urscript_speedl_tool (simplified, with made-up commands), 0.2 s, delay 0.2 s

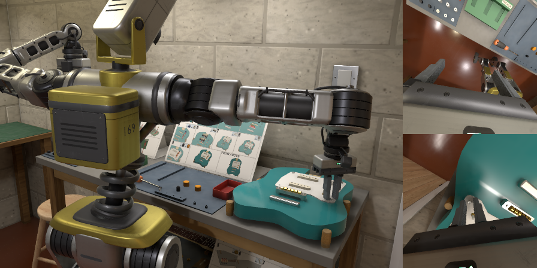R 390 432 940, 0 100 0, -98 0 -18, 17. L -448 181 1233, 0 100 0, 93 0 -36, 110. Base. Camera 503, 0 26 97, 100 -1 0

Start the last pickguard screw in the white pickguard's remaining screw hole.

right: speedl(in_tool([-0.102, 0.178, -0.031, 0.01, -0.01, -1.32]), a=5)
right: rq_move(216)
left: speedl(in_tool([0.000, 0.000, 0.000, 0.00, 0.00, 0.00]), a=5)
left: rq_move(0)
set_base([0.000, 0.000, 0.00])
